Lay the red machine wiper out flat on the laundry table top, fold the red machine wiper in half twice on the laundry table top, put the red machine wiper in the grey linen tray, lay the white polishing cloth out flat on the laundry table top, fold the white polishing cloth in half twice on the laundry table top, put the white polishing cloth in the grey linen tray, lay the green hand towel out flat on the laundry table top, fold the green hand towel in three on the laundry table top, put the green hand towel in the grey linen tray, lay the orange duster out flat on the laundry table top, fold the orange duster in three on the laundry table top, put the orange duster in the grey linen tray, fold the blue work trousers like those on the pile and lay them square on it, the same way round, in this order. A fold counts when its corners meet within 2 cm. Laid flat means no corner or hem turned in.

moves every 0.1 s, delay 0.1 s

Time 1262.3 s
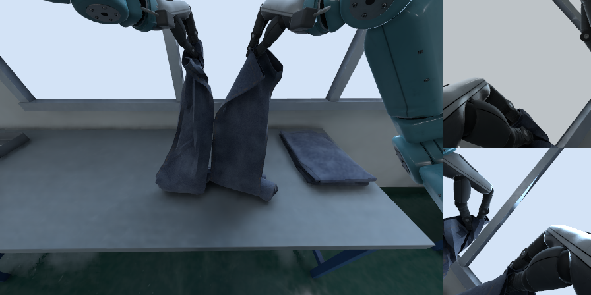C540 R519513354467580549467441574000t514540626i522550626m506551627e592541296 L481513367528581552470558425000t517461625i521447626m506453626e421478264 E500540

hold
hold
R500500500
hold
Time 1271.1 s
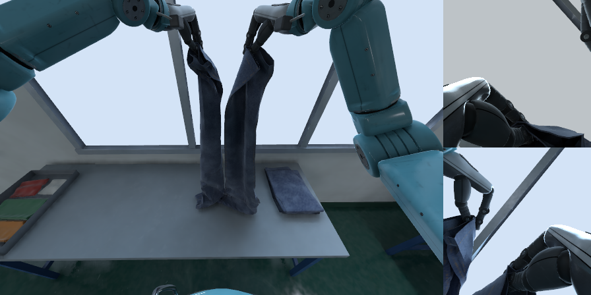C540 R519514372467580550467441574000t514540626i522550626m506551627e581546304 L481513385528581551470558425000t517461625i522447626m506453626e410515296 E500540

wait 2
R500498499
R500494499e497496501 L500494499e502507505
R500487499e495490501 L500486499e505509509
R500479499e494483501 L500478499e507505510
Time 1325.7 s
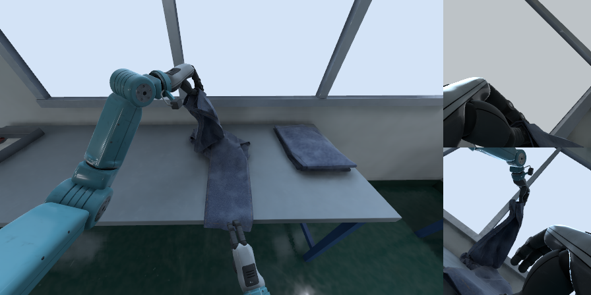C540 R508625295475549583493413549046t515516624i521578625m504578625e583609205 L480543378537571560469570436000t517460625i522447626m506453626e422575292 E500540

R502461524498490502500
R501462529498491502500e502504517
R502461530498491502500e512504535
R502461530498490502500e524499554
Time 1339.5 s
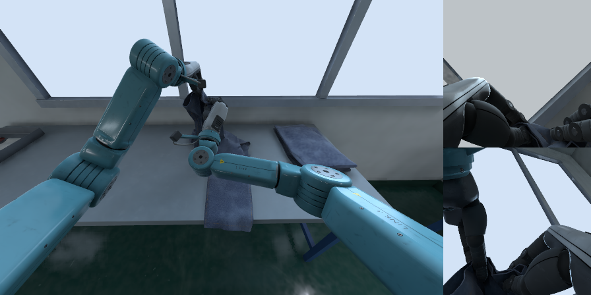C540 R489551371468502595569433525000t514540625i521551626m505551626e556568298 L480544378514586548488550414000t517460625i522447626m506453626e428563299 E500540

R504496502501487487500e533487503
R504497503500487488500
R504497503500487488500
R503496503500487488500
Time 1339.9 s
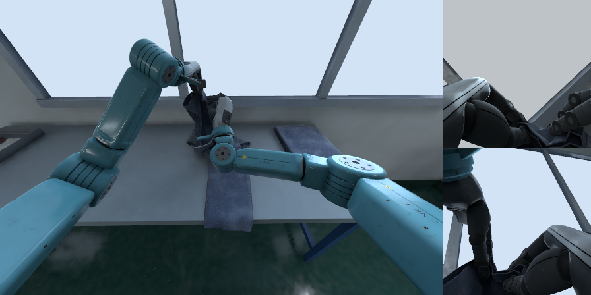C540 R490550372452509587550421536000t514540625i521551626m505551626e569563299 L480544378514586548488550414000t517460625i522447626m506453626e428563299 E500540

R503496502500487488500t504532485
R503496503500487488500
R503496503500487488500
R503496503500487488500e520479498
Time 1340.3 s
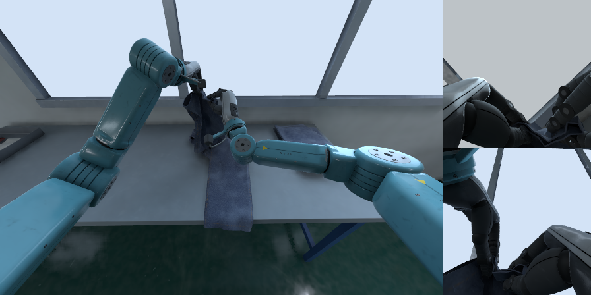C540 R491548373439519577528414543000t514540625i521551626m505551626e580557299 L480543378514586548488550414000t517460625i522447626m506453626e428562299 E500540

R503495503500487488500e517478497
R503495503500488487500
R503495503500488487500
R503496503500487488500
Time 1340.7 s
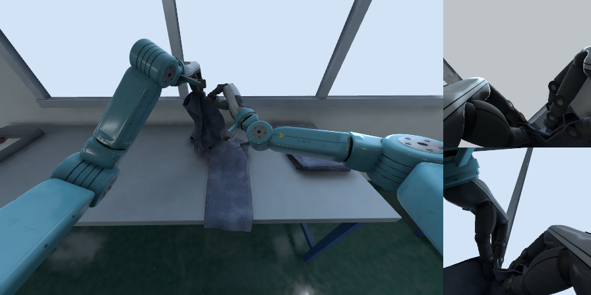C540 R492547374430530565504411546000t514540625i521551626m505551626e587549298 L480544378514586548488550414000t517460625i522447626m506453626e428563299 E500540

R503495504500487488500
R502495503500487488500e504506498
R502495502500487488500e500517499
R503498502500489489500
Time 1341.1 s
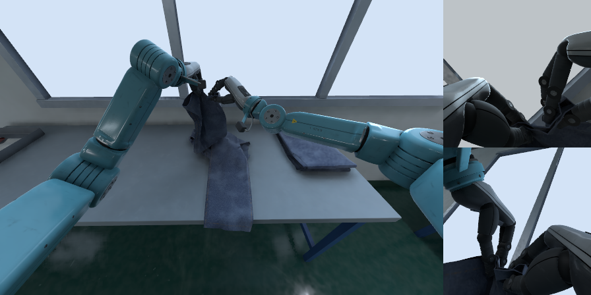C540 R492546375426545550477413544000t514540625i521552626m505551626e590549297 L480544378514586548488550414000t517460625i522447626m506453626e428563299 E500540

R502499502
hold
R500500499
hold
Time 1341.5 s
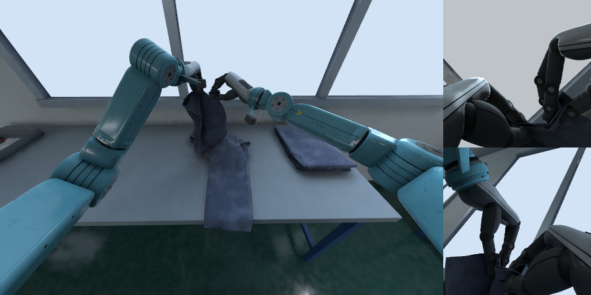C540 R493545375426550545468415542000t514540625i521552626m505551626e589552297 L480544378514586548488550414000t517460625i522447626m506453626e429562299 E500540

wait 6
L499500500t502469486m499509495
Lt501478491i498514494m499503497
L500500500t499495497i499502498m499493500
Lt498505499i500493499m499489500
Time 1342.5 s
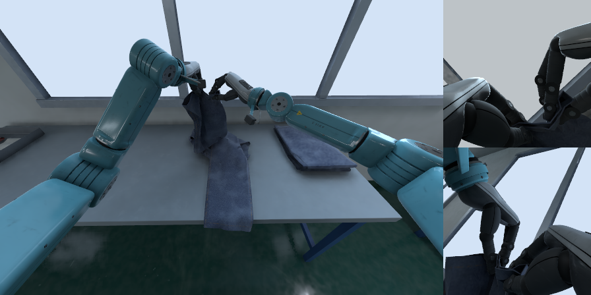C540 R493545375426550545468415542000t514540625i521552626m505551626e589552296 L480544378514586548488550414000t517460625i521447626m505452625e428563299 E500540

Lt498507499i500493499m500488500
Lt498507500i500493499m500491500
Lt499505500i500497500m500497500
hold
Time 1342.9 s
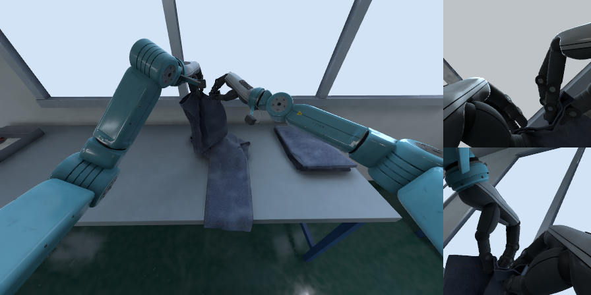C540 R493545375426550545468415542000t514540625i521552626m505551626e589552296 L480544378514586548488550414013t515467624i521439625m504439625e428563299 E500540

Lt500506500i500497500m500497500
Lt500506500i500495500m500495500
L500500499t500503500i500496500
hold
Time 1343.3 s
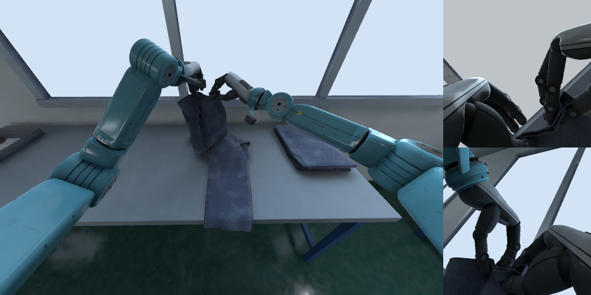C540 R493545375426550545468415542000t514540625i521552626m505551626e589552296 L480544378514586548488550414024t515474624i521435625m504435625e428563299 E500540

R498498499500500499500 L500500499t501500500i500498500m500498500
R498496498498503497500 L498496497501501499500m500498500
R499495497497506495500e505439500 L496491495502503499500
R502494498497508493500e499435497 L495488493502504498500t500501500i500498500m500498500
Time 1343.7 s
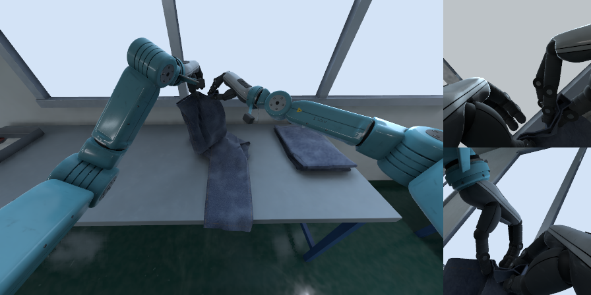C540 R492544374429553546466417544000t514540625i521552626m505551626e591538297 L479542377515586549487551415026t515474624i521433625m504433625e427563299 E500540

R502495499496509492500e492440495 L496487492502504498500i500499500m500499500
R502494500495510492500e487441492 L496487492503504498500t500502500i500498500m500497500e496499500
R502494500495511492500e482447490 L495487492503504498500t500501500i500499500m500499500e493500499
R501493499496510492500e481455490 L491494489504506496500t500504500i500497500m500497500
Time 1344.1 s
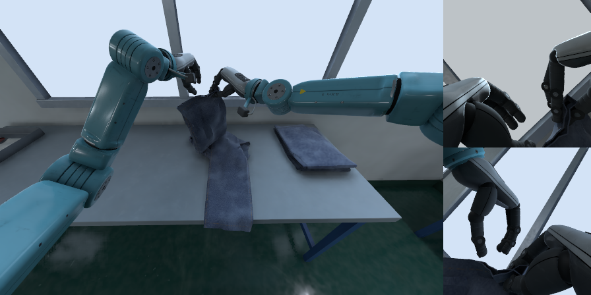C540 R494542374442563552465424554000t514540625i521552626m505551626e586515294 L478537374521583551483555418029t515475624i521431625m504431625e424563298 E500540

R501493499498508493500 L485502485507510494500t500501500i500499500m500499500
R500494499498507495500 L481509481508512492500t500504500i500496500m500496500
R500494499498508495500 L480509480508512492500t500501500i500499500m500499500
R500493499498508495500e482476490 L480509480508513492500t500505500i500495500m500495500
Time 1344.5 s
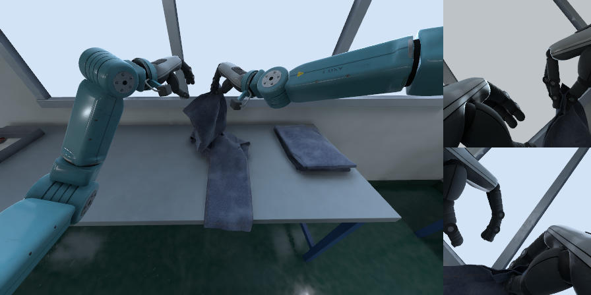C540 R494541374452569555465428560000t514540625i521552626m505551626e581506291 L472538368535576555478564426035t515478624i521428625m504428625e416570293 E500540

R500492498499507495500e483479490 L481509480508513491500t500501500i500499500m500499500
R499493498499507495500e482480490 L481509481508513491500t500505500i500495500m500495500
R499492499498507495500e481480489 L481509481509513492500t500504500
R500495499498505496500e486486492 L485507486506509494500
